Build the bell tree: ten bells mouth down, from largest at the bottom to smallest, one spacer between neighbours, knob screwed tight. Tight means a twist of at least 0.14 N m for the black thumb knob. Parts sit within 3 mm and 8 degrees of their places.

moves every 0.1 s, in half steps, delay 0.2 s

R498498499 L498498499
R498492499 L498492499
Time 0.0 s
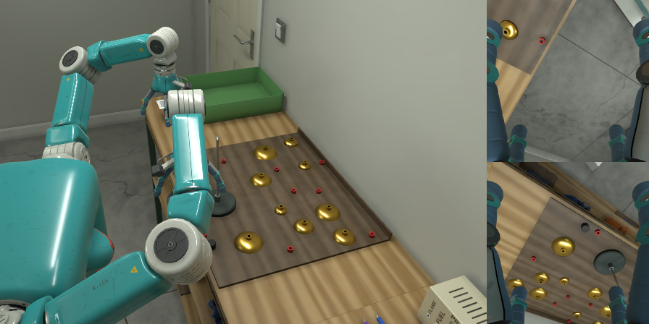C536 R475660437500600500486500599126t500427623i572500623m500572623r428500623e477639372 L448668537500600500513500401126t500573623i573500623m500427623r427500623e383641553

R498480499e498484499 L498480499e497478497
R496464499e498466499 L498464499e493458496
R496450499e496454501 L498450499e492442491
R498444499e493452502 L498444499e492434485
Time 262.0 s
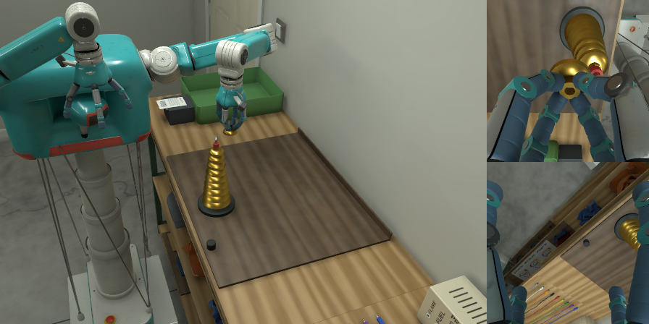C536 R416635481500600500594500535126t500427623i572500623m500572623r428500623e353614466 L494667519500600500459500409011t500515624i513500624m500490624r488500624e517629586

L486522504i485503492m500514492r515503492
L495510503i485503492r515503492
Li485503492r515503492
Li485503492r515503492
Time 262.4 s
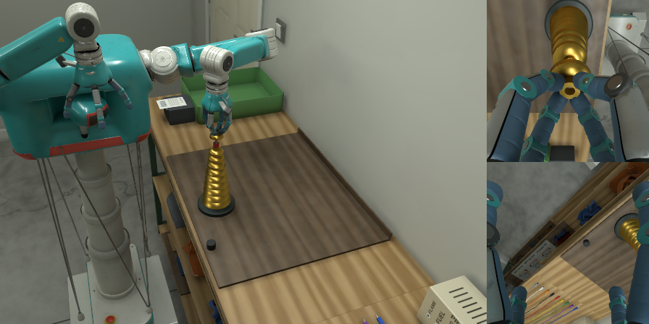C536 R416636481500600500594500535126t500427623i572500623m500572623r428500623e353614466 L486672520500600500459500409011t500515624i513500624m500490624r488500624e518632584

Li485503491r515503491
L499498502i485503491r515503491
L499502504500502500500i485503492r515503492
L498504508i485503492m500513492r515503492
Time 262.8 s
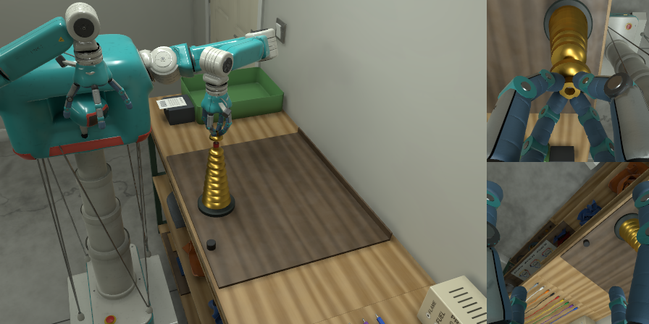C536 R416636481500600500594500535126t500427623i572500623m500572623r428500623e353614466 L486673520500600500459500409011t500515624i513500624m500490624r488500624e518632584

L498506508i485503492r515503492
L499506504i485503492r515503492
L499506502i485503492m500513493r515503492
L498504501i485503492r515503492
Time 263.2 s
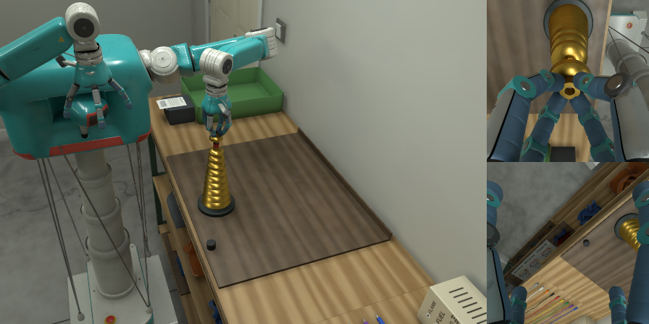C536 R416635481500600500594500535126t500427623i572500623m500572623r428500623e353614466 L485674521500600500458500409012t500515624i513500623m500490624r488500623e518631585

L498502501i485503492r515503492
Lt500488494i485503492r515503492
Li485503492r515503492
Li485503492r515503492
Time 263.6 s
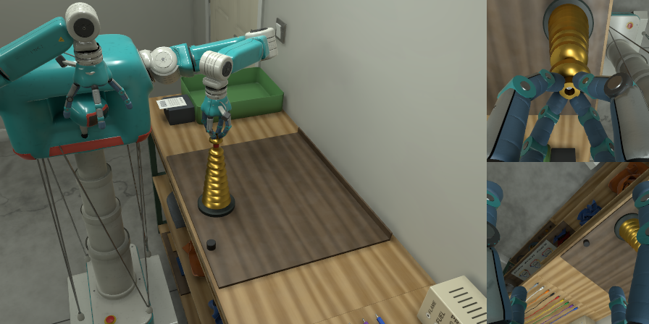C536 R416636481500600500594500535126t500427623i572500623m500572623r428500623e353614466 L485676521500600500458500409012t500515624i513500623m500490624r488500623e518632585

Li485504492r515504492
Li485504492r515504491
Li485504492r515504491
Li485504492m500512494r515504492
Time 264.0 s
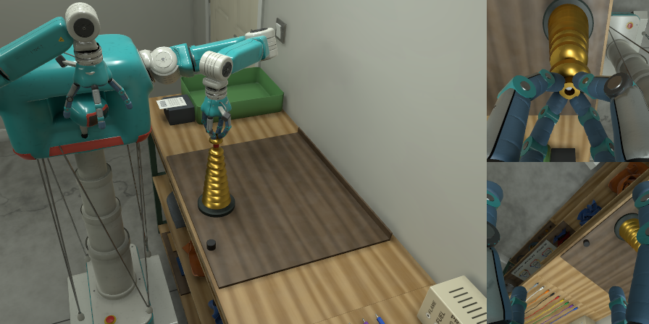C536 R416636481500600500594500535126t500427623i572500623m500572623r428500623e353614466 L485676521500600500458500409011t500515624i513500623m500490624r488500623e518632585

Li485504492r515504492
Li485504492r515504492
Li485504492r515504492
Li485504492r515504492
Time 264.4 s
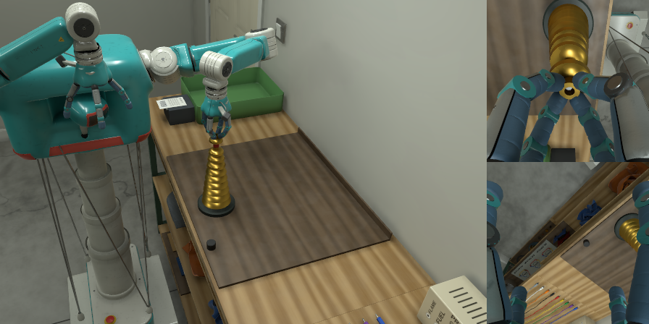C536 R416636481500600500594500535126t500427623i572500623m500572623r428500623e353614466 L485676521500600500458500409012t500515624i513500623m500490624r488500623e518632585

L499500502i485504492r515504492
L498510501i485504492r515504492
L498518501i485504492r515504492
L498518501i485504492r515504492
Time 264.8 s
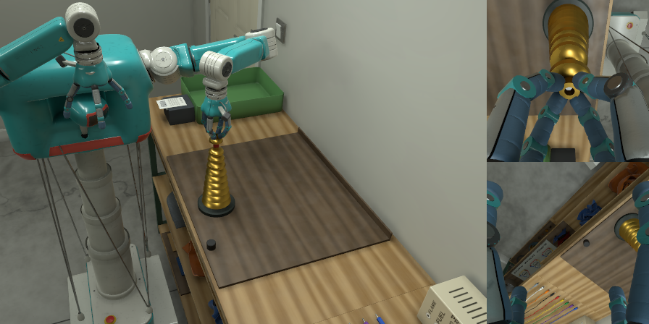C536 R416636481500600500594500535126t500427623i572500623m500572623r428500623e353614466 L485676521500600500458500409012t500515624i513500623m500490624r488500623e518632585

L498512501i485504492r515504492
Li485504492r515504492
Li485504492r515504492
L498498501i485504492m500512494r515504492
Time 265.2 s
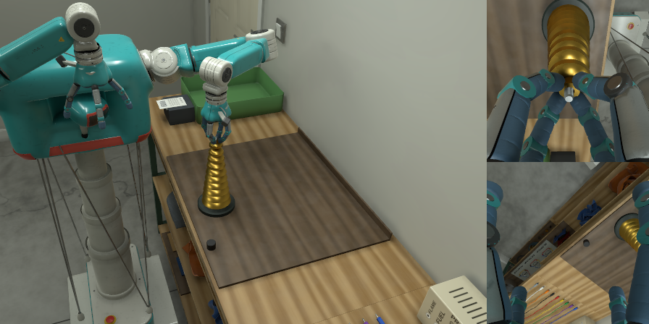C536 R416636481500600500594500535126t500427623i572500623m500572623r428500623e353614466 L485680521500600500458500409012t500515624i513500623m500490624r488500623e518633585

Li485504492r515504492
Lt500492496i490503495m500508496r510503495
Lt500498499i497501499m500502499r502501499
Lt500501500i501500500m500499500r499500500
Lt500502500i502500500m500498500r498500500
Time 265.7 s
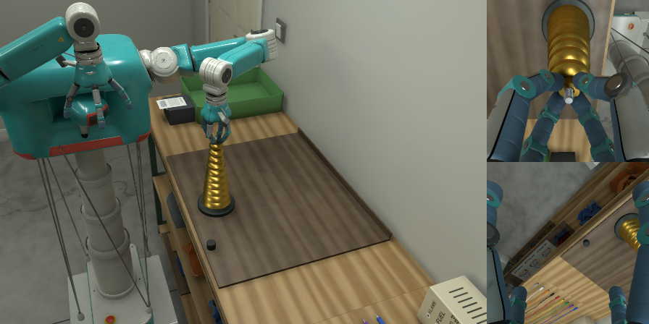C536 R416636481500600500594500535126t500427623i572500623m500572623r428500623e353614466 L485681521500600500458500409012t500515624i513500624m500490624r488500623e518633585

L499498502t500503500i503500500m500496500r497500500
Lt500505500i505500500m500493500r494500500
Lt500512500i514500499m500481499r486500500
Lt500511499i514500499r486500500
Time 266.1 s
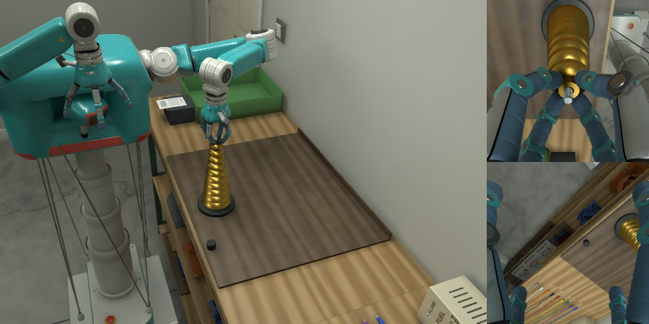C536 R416636481500600500594500535126t500427623i572500623m500572623r428500623e353614466 L485681521500600500458500409018t500518624i516500624m500487624r485500624e518633585

L499496502i510500499m500488499
Lm500495500
Lm500499500
hold
